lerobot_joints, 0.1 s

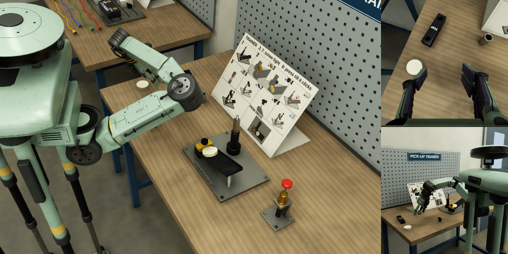R joints -2 112 -73 125 -90 94 88, 446 401 107, 40 25 -88, 64 -76 7, 76. Torso joints 603. Base. Camera 469 -876 1037, 8 72 -69, 99 -10 1
{"j1.pos": -1.5, "j2.pos": 112.1, "j3.pos": -73.2, "j4.pos": 124.9, "j5.pos": -90.5, "j6.pos": 93.6, "j7.pos": 87.8, "grip.pos": 63, "t1.pos": 602.9, "forward.pos": 0.0, "left.pos": 0.0, "turn_left.pos": 0.0}

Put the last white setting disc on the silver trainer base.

{"j1.pos": -10.1, "j2.pos": 108.2, "j3.pos": -75.9, "j4.pos": 121.0, "j5.pos": -96.3, "j6.pos": 93.6, "j7.pos": 88.9, "grip.pos": 63, "t1.pos": 602.9, "forward.pos": 0.0, "left.pos": 0.0, "turn_left.pos": 0.0}
